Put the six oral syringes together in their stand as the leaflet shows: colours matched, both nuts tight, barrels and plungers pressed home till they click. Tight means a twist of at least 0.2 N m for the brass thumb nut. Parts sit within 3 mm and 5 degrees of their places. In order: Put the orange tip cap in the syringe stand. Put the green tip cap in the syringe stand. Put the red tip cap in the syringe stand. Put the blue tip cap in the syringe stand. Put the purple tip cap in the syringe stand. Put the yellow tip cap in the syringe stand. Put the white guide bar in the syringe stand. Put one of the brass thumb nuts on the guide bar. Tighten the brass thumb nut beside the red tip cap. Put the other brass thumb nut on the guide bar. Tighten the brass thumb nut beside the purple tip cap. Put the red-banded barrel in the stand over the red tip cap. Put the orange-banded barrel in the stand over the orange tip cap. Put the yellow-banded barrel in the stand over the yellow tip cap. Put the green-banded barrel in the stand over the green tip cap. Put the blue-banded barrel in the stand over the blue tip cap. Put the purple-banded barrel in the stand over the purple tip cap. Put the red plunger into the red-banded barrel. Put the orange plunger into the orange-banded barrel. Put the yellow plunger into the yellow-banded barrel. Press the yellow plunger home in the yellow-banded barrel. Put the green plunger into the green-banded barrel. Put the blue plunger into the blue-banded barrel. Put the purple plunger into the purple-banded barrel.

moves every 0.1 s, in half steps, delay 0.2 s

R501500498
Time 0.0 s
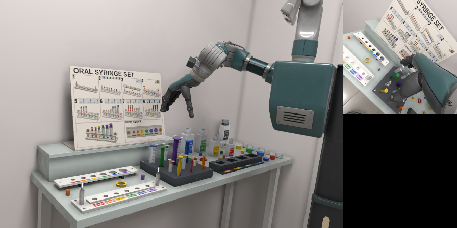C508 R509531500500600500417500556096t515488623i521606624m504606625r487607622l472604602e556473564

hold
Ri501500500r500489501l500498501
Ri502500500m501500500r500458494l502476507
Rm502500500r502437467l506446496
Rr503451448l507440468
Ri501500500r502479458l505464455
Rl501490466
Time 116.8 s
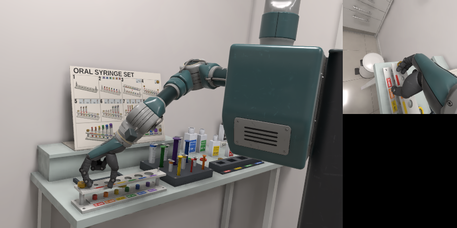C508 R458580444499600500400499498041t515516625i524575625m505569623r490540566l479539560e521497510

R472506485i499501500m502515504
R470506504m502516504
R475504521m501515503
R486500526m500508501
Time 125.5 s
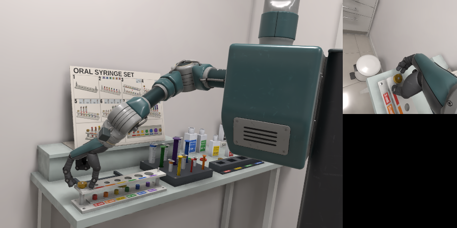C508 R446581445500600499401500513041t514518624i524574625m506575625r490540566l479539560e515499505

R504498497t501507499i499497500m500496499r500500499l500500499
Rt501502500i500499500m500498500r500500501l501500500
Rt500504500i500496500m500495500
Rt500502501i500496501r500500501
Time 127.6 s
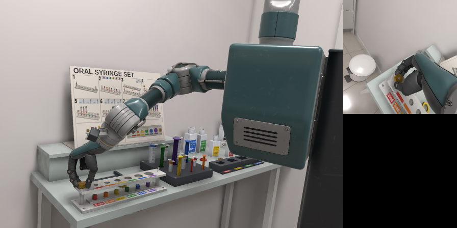C508 R446581444500600499408500540016t513530624i523559625m505563625r490540560l479539554e511502501

R503500504501534498500
R501500503501530498500t509533486r499501499l500501499
R502500501500520500500
hold
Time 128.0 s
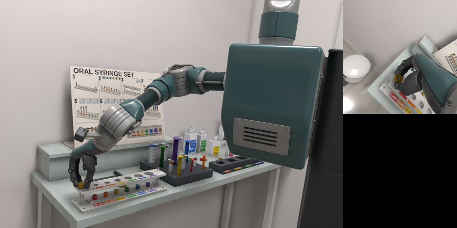C508 R446581445499600500420500560016t511530624i523559625m505562625r490541557l479540552e507504496

Rt512533486m500482491r500501499l500501499
hold
R502500501501504498500
R502500501501514498500
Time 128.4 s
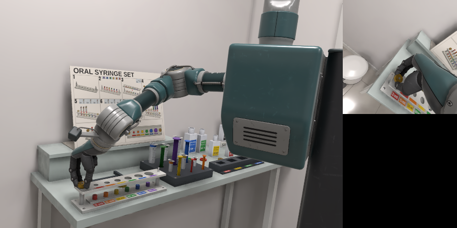C508 R446581445499600500424499565016t511530624i523559625m507562625r490542557l478542551e507504496

R502500501500526500500t513533486r500501499
R502500501500532500500
R502500501500532500500
R502500501500522500500t514534485
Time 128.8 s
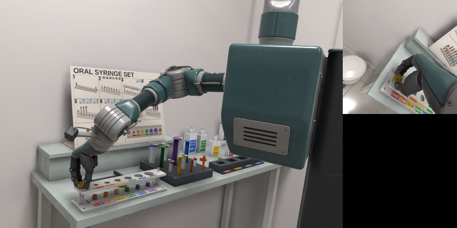C508 R446581445499600500432500573017t511529624i524559625m508562625r490542556l478542551e505506493

hold
Rt516534485m497481491
hold
R503500499501504498500
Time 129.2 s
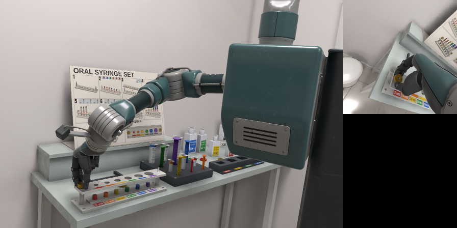C508 R446581445499600500441500581017t511529624i524559625m507562625r490543556l478542551e504507492

R502500501501516498500
R502502501500528500500t516534485i497484494m500483492
R503500499500534500500
R499500497500532500500
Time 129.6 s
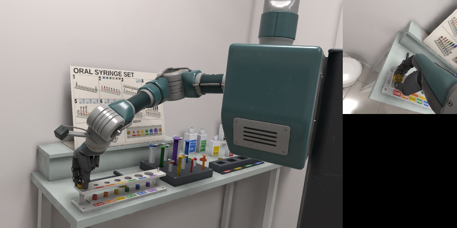C508 R446581445500600500449500586016t511529624i524560625m505560625r490543556l478542551e503508490

R496500495500520500500i496481492m500489494
hold
hold
R499500497500500500500
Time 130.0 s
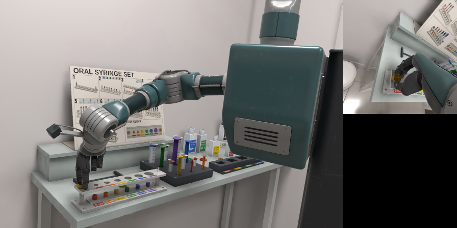C508 R447581446500600500462500593015t512529624i524561626m505558624r490543556l478542551e502509488

Rt516534485m500489495
R499500497
hold
R501500498500500500500
Rt516534484i497479491
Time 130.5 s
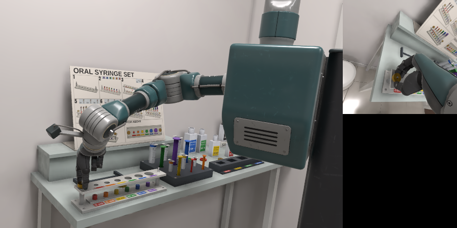C508 R447581446500600500462500592015t513530624i524562626m506558624r490543556l478542551e502509488

hold
R494500494t512534485i496477491m500498499
Rt511533485i494476490m500502501
hold
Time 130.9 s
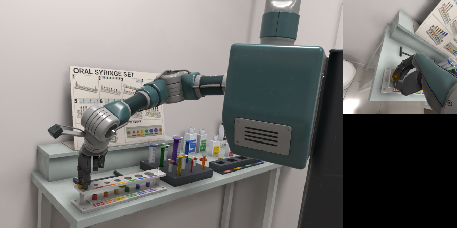C508 R448581446501600500462500592011t518530624i526563626m506549620r490543556l478542551e502509488

hold
Rt510532486i499478491m500502501
Rt505516495i500489496m500501500
Rt500499500i501500500m500499500
Ri499501500m500501500
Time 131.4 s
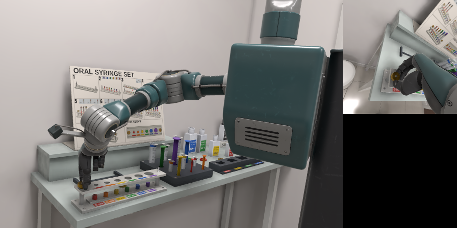C508 R448581446501600501462500592013t516530624i522564626m506551621r490543556l478542551e502509488

Rt501499499i499502500m500502500
Rt502500499i499503500m500504500
Rt502498500i500504500m500505501
Rt501493501i501510500m501517504r500498503l500500502
